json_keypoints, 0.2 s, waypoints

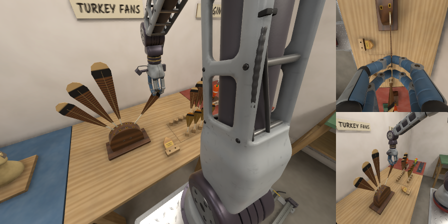R 750 -64 286, 1 -1 -100, 100 -2 1, 0, tips 19 -6 145, 18 5 146, -18 5 146, -18 -6 146. Base. Camera 276 147 590, 65 -38 -65, -51 -86 0
{"arm": {"points": [748.8, -62.8, 405.7, 740.4, -63.5, 285.6, 760.4, -63.8, 285.9], "thumb": [18.6, -6.0, 145.2], "index": [18.4, 4.9, 146.1], "middle": [-18.4, 4.8, 145.7], "ring": [-18.4, -6.3, 145.6]}, "base": [0.0, 0.0, 0.000]}

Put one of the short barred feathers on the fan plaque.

{"arm": {"points": [750.1, -59.9, 403.9, 740.2, -60.8, 283.9, 760.2, -61.3, 284.0], "thumb": [18.6, 20.7, 126.9], "index": [18.4, -35.1, 113.1], "middle": [-18.4, -33.2, 117.7], "ring": [-18.4, 33.1, 115.8]}}
